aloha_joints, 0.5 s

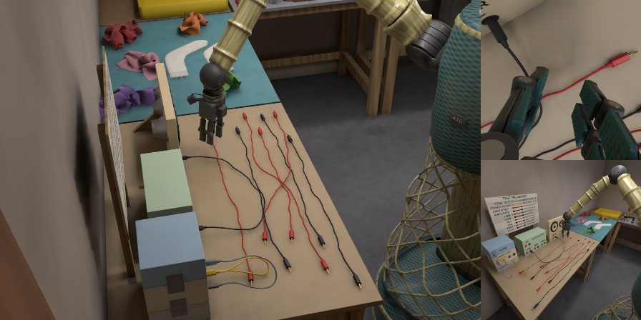R joints 144 40 -8 101 -52 -39 79, 673 -603 90, 4 -11 -99, -93 -36 0, 40. Torso joints 621. Base. Camera 1555 804 1193, -47 -66 -59, -80 60 -3
[2.519, 0.705, -0.141, 1.762, -0.914, -0.682, 1.370, 0.36, 0.621, 0.000, 0.000, 0.000]

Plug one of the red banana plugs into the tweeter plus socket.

[2.566, 0.714, -0.252, 1.750, -0.702, -0.704, 1.708, 0.36, 0.621, 0.000, 0.000, 0.000]
